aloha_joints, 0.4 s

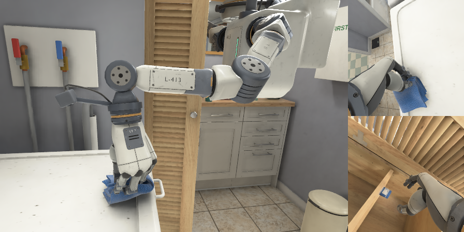R joints -19 121 -48 114 72 69 -75, 399 -345 1170, 99 -3 -12, 3 100 -1, 59, tips 15 10 124, 24 84 126, 6 83 125, -10 40 66, -22 39 59. L joints 50 42 -38 59 43 -98 116, 496 384 995, 16 -37 -91, 38 -83 41, 6, tips 16 -32 126, 25 -52 126, 7 -54 127, -9 -40 63, -21 -39 57. Torso joints 738. Camera 471 789 1256, -19 -95 -26, -98 19 4
[0.866, 0.739, -0.659, 1.033, 0.743, -1.715, 2.018, 0.06, 0.016, -0.032, 0.126, 0.025, -0.052, 0.126, 0.007, -0.054, 0.127, -0.009, -0.040, 0.063, -0.021, -0.039, 0.057, -0.330, 2.108, -0.836, 1.987, 1.257, 1.204, -1.301, 0.61, 0.015, 0.010, 0.124, 0.024, 0.084, 0.126, 0.006, 0.083, 0.125, -0.010, 0.040, 0.066, -0.022, 0.039, 0.059, 0.738]

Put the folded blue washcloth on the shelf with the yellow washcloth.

[0.868, 0.740, -0.658, 1.037, 0.744, -1.722, 2.017, 0.00, 0.017, -0.054, 0.119, 0.022, -0.042, 0.122, 0.006, -0.043, 0.122, -0.010, -0.040, 0.058, -0.021, -0.039, 0.053, -0.330, 2.108, -0.836, 1.987, 1.257, 1.205, -1.301, 0.62, 0.015, 0.009, 0.125, 0.024, 0.083, 0.126, 0.006, 0.084, 0.125, -0.010, 0.040, 0.066, -0.021, 0.039, 0.059, 0.738]
